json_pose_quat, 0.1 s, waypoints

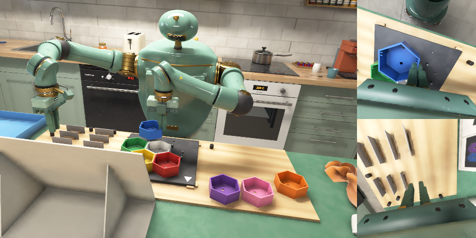R 567 -362 116, 0 1 -100, 100 0 0, 14. L 443 -3 96, 0 0 -100, -7 100 0, 2. Base. Camera 1271 144 531, -90 -9 -42, -13 99 6
{"right": {"position": [0.567, -0.362, 0.116], "rotation": [0.002, -0.706, -0.709, -0.002], "gripper": 0.014}, "left": {"position": [0.443, -0.003, 0.096], "rotation": [0.000, 0.035, -0.999, -0.002], "gripper": 0.002}, "base": [0.000, 0.000, 0.000]}

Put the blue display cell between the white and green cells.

{"right": {"position": [0.567, -0.361, 0.116]}, "left": {"position": [0.442, -0.005, 0.095], "rotation": [0.001, 0.011, -1.000, 0.000], "gripper": 0.000}}
